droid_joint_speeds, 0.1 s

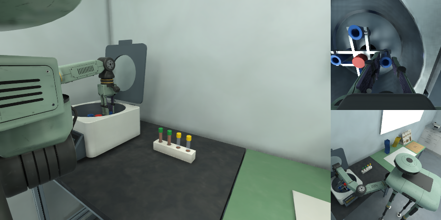R joints -68 103 81 77 79 101 91, 738 281 129, -1 0 -100, 98 -20 -1, 30. Torso joints 617. Base. Camera 68 -323 385, 89 36 -27, 38 -92 2

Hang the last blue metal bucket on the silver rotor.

[-0.01, -0.01, 0.01, 0.05, 0.00, -0.02, -0.12, 1.00, 0.000, 0.000, 0.000, 0.00]
